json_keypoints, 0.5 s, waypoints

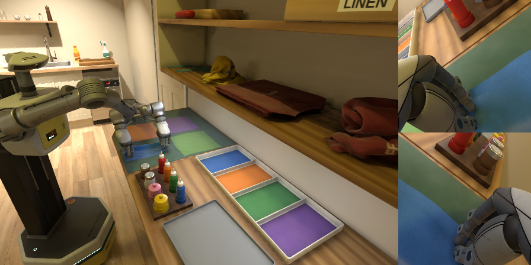R 494 20 16, 0 0 -100, 51 -86 0, 0, tips 18 45 132, 25 58 134, 7 59 134, -11 44 70. L 666 115 17, 0 0 -100, -51 86 0, 5, tips 17 -40 134, 25 -61 135, 6 -61 135, -11 -44 71. Base. Camera 902 -1001 699, -2 89 -46, 100 3 2
{"right": {"points": [493.5, 20.1, 135.9, 488.6, 28.2, 15.9, 498.7, 10.9, 16.0], "thumb": [17.7, 44.6, 132.2], "index": [24.7, 58.4, 134.2], "middle": [6.6, 58.8, 133.6], "ring": [-10.6, 43.6, 69.5]}, "left": {"points": [665.6, 115.8, 136.8, 659.1, 126.3, 16.8, 672.0, 104.6, 16.9], "thumb": [16.8, -39.9, 134.0], "index": [25.1, -61.5, 135.2], "middle": [6.4, -61.1, 135.4], "ring": [-10.8, -43.7, 71.2]}, "base": [0.0, 0.0, 0.000]}

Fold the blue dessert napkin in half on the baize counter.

{"right": {"points": [495.7, 11.9, 134.6, 489.0, 22.9, 14.6, 502.7, -0.5, 14.7], "thumb": [16.9, 39.4, 134.0], "index": [25.9, 63.2, 136.0], "middle": [6.6, 61.9, 135.2], "ring": [-10.6, 43.6, 71.2]}, "left": {"points": [669.8, 102.1, 135.7, 663.3, 112.6, 15.7, 676.4, 90.6, 15.7], "thumb": [16.4, -40.9, 133.7], "index": [25.4, -61.7, 136.1], "middle": [6.4, -61.7, 135.7], "ring": [-10.8, -42.9, 71.5]}, "base": [0.2, -0.4, 0.001]}
